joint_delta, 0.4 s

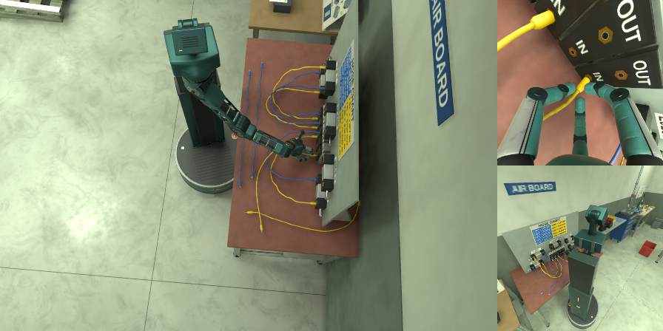R joints -50 30 55 41 -77 20, 367 510 56, 27 69 -68, 93 0 37, 18, tips 0 -18 152, 14 8 153, -15 9 152. Torso joints 762. Base. Camera 973 -48 2122, -29 10 -95, 25 97 3

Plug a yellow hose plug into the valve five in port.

R508479514519519463499t500501500i500500500m500500501 B500500500
